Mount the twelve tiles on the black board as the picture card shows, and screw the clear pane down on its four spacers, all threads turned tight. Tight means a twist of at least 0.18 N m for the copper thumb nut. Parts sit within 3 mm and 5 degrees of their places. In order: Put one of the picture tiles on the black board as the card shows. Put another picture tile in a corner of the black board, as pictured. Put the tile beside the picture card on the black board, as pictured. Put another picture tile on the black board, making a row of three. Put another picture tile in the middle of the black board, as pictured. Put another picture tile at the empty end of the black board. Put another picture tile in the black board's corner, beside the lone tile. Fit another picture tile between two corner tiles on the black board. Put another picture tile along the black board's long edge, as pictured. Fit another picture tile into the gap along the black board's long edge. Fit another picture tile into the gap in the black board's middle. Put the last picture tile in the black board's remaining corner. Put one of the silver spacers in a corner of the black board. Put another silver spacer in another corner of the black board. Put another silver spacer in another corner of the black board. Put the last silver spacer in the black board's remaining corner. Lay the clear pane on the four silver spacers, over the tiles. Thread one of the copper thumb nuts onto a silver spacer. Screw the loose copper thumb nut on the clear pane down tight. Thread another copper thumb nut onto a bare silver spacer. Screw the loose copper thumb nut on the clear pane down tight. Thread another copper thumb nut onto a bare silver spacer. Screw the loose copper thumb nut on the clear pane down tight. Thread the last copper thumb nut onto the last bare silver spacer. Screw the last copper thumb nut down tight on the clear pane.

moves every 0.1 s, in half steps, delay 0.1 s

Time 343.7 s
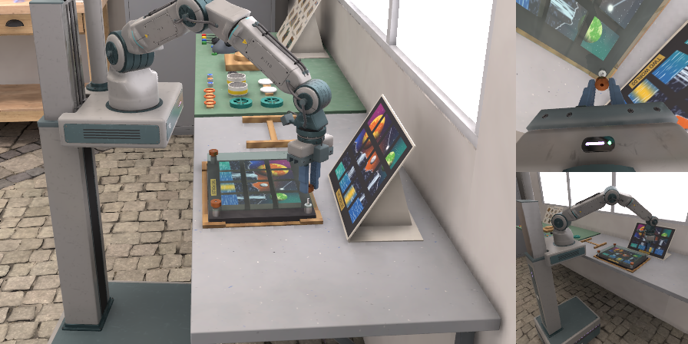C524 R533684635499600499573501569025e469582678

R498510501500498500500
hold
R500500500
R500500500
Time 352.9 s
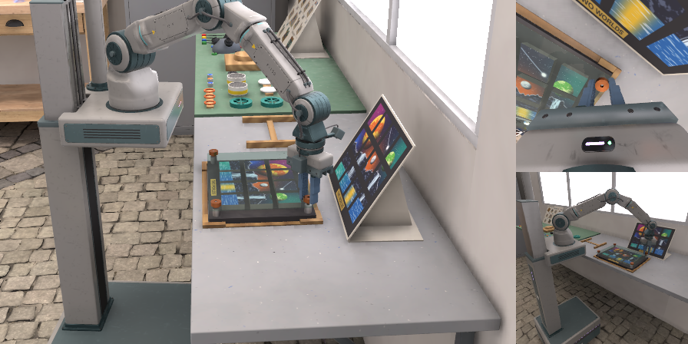C524 R533690636500600500558500419025e478584687

R498498501500616500500
R498500501500618500500
R496500502500618500500
R496500502501618502500
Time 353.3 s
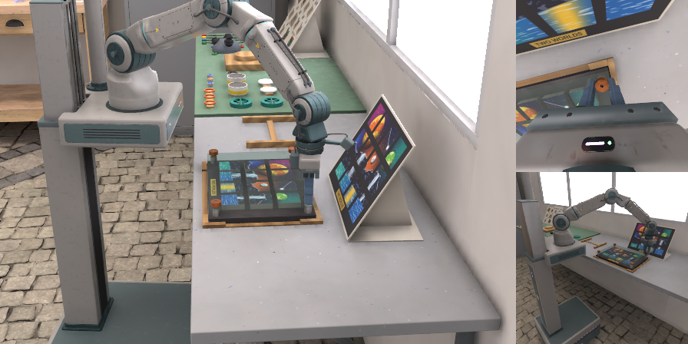C524 R533690636500600500480500402025e483585691

R496500502501618502500
R497500504500618500500
R497500504500618500500
R497500504502618499500
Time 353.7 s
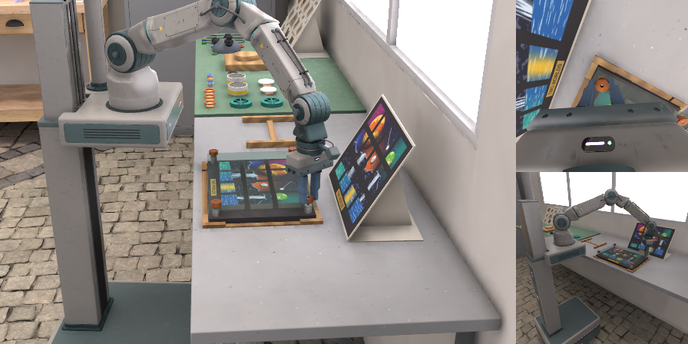C524 R533690636501600500414501449025e487587696

R499498503502618499500e524518526
R499500503500618500500
R499500503500616500500
R499500503500616500500
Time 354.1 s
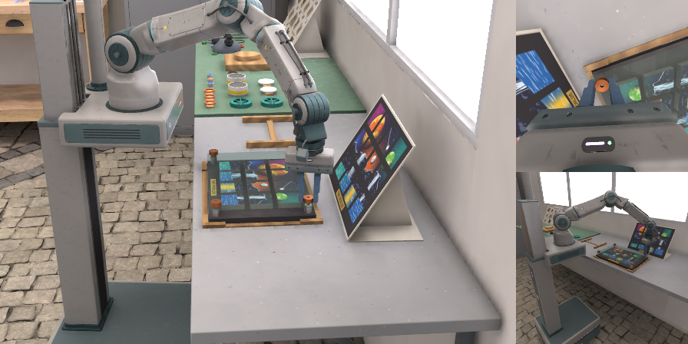C524 R533691636501600499404501529025e491590702

R499500503500618500500
R499500503500618500500
R499498503500616500500
R501498502500616500500
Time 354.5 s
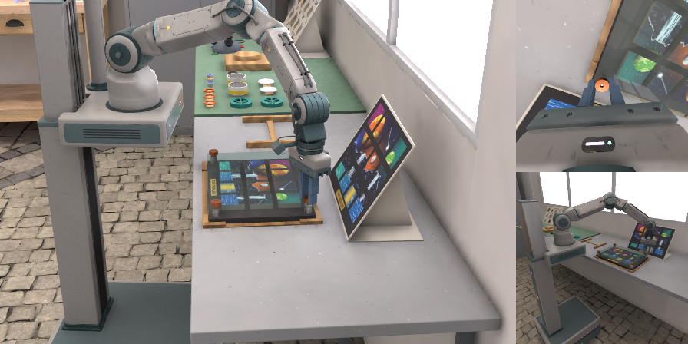C524 R533691636500600499458501591025e494593706

R501498502500616500500
R501498502500616500500
R501498502500614500500e513522518
R501498502500600500500
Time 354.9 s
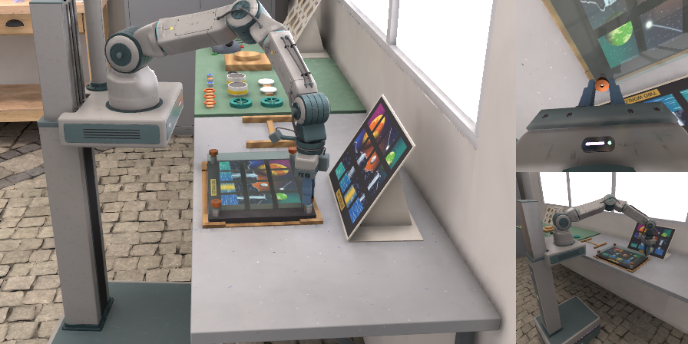C524 R533691636500600499538501592025e497597709

R500498500500578500500
R500498500500544500500
R500498500500516500500
hold
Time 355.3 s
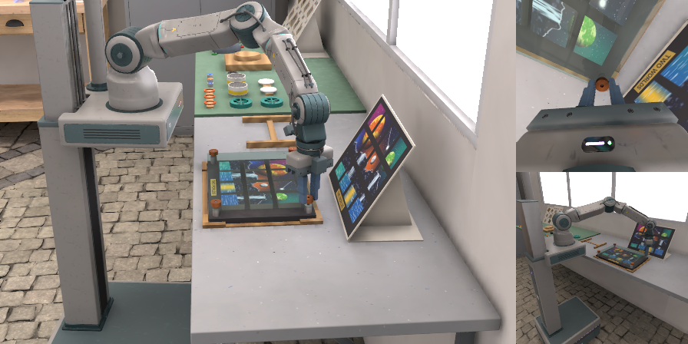C524 R533691636499600500582501558025e499600711

hold
R500498500500476500515
R500498500500446500510
R500500500500416500500
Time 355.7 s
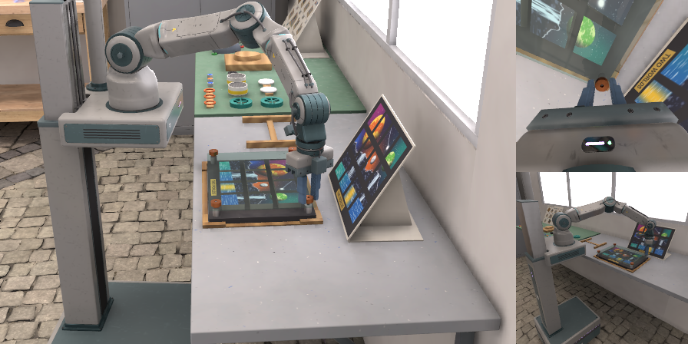C524 R533690636499600500579501561039e499600711

R498500501500396500500
R498500501500386500500e490482489
R500500500500384500500
R500500500500382500500
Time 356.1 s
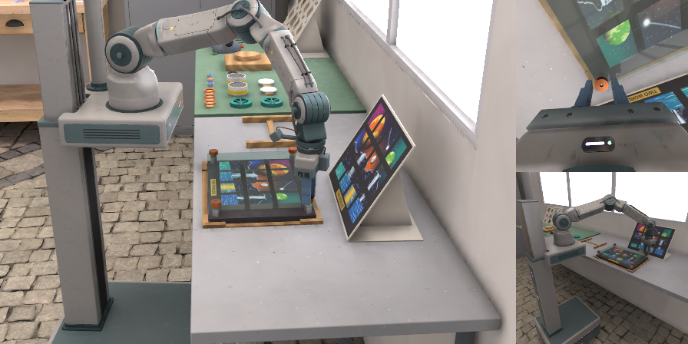C524 R533690636500600499521501598035e497596708

R500498500500382500500
R500500500500384500500
R502500499500384500500e488488479
R500500500500384500500
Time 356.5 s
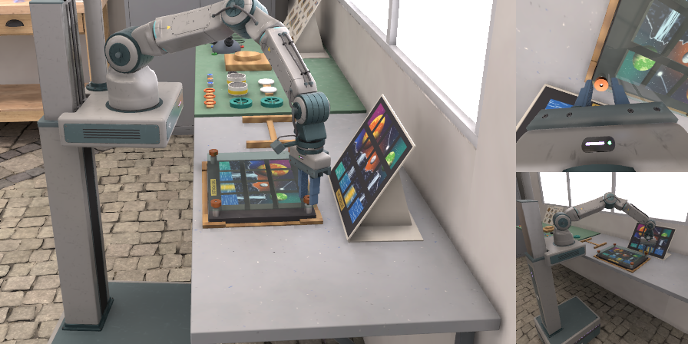C524 R533690636500600499441501581035e494592705

R498498501500382500500
R498498501501382502500
R500500500501384502500
R502500499500384500500
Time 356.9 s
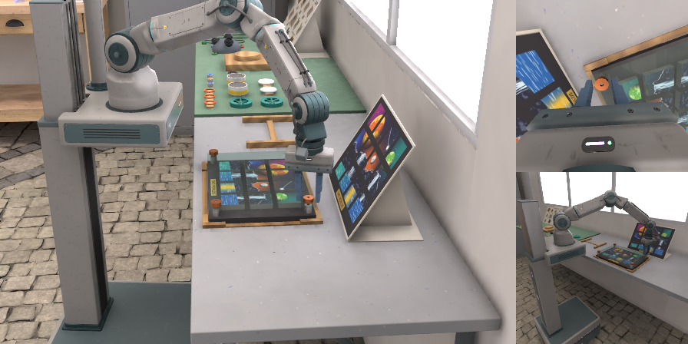C524 R533690636501600500401501510035e490589700

R500500500502384499500
R497500499500384500500
R500500500500384500500e484492481
R501498502500382500500
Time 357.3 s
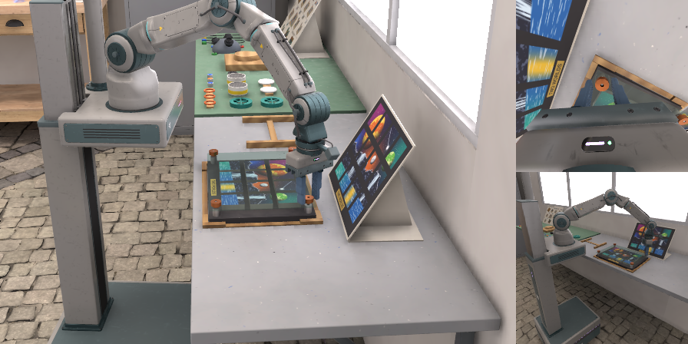C524 R533691636501600500426501433035e486586695

R501500502500382500500
R497502499500384500500
R497502499500384500500
R500500500500384500500
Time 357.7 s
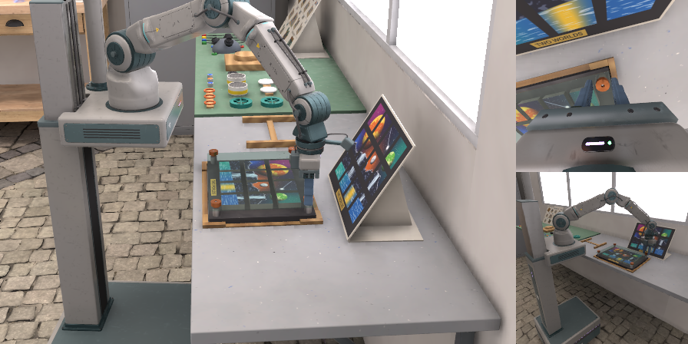C524 R533691636500600501501501400035e482585691

R501498502500386500500
R500498500500402500500
R500498500500424500484
R500500500500456500500
